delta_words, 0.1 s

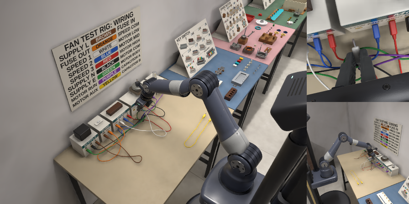R -81 1013 1031, -30 93 20, 56 0 83, 11. Base. Camera 1906, 0 68 73, 100 0 0

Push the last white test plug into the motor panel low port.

R left 5 down 32 away 14 cw 4 close 11 B500500500
